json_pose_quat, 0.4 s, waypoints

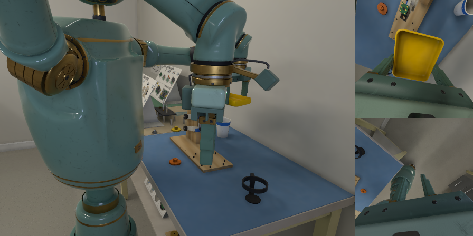R 388 -292 299, 0 0 -100, 0 -100 0, 36. L 440 277 269, 1 1 -100, 64 77 1, 93. Base. Camera 417 -694 486, -19 93 -30, 98 21 2
{"right": {"position": [0.388, -0.292, 0.299], "rotation": [0.000, -1.000, 0.001, -0.001], "gripper": 0.036}, "left": {"position": [0.440, 0.277, 0.269], "rotation": [0.002, 0.339, 0.941, 0.006], "gripper": 0.093}, "base": [0.000, 0.000, 0.000]}

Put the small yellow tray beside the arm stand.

{"left": {"position": [0.383, 0.222, 0.202], "rotation": [-0.004, 0.446, 0.895, 0.001], "gripper": 0.085}}
